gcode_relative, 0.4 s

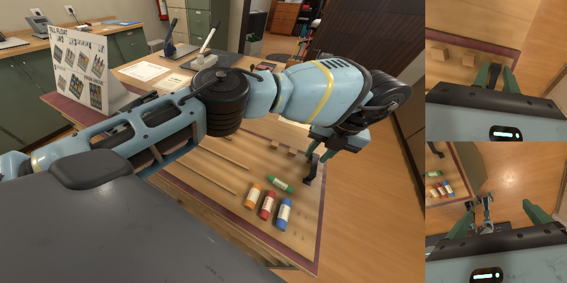R 322 -288 257, 0 0 -100, 0 -100 0, 110. L 575 -97 42, 0 0 -100, 1 -100 0, 32. Base. Head 32 49. Camera 191 41 399, 56 35 -75, 52 -85 0

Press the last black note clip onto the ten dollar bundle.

T2 G91 G1 X0.5 Y0.6 Z-2.0 A0.0 B0.0 C0.0 S28.6
